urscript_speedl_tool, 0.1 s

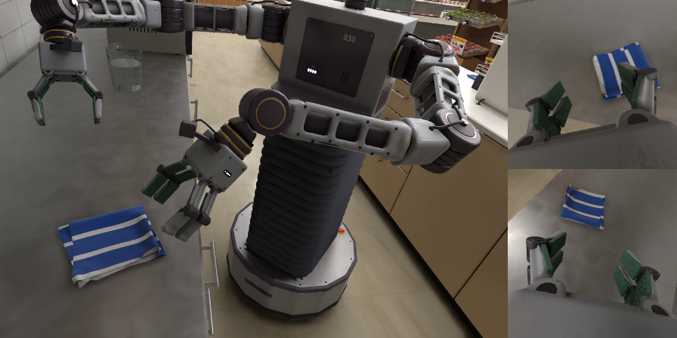R -335 339 626, 24 76 -60, -90 -5 -43, 90. L -96 378 417, -62 68 -39, -53 1 85, 89. Camera 1346, 7 55 83, 99 -13 0

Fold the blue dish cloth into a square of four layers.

speedl(in_tool([0.001, 0.000, 0.000, 0.00, 0.00, 0.00]), a=5) # right
rq_move(49) # right
speedl(in_tool([0.007, -0.008, -0.009, 0.00, 0.00, 0.00]), a=5) # left
rq_move(51) # left
